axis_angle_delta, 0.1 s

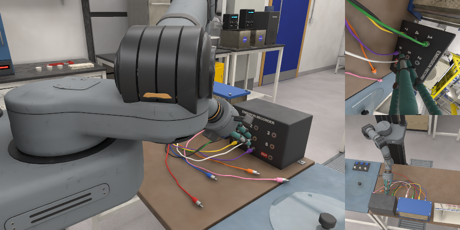R 630 110 83, 77 -1 -64, 33 86 38, 16. Base. Camera -1 -369 473, 53 76 -37, 82 -57 0

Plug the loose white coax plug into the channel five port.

position: 0.4 -0.1 0.0; rotation: 0.00 0.00 1.00 0.5; gripper: 0.0
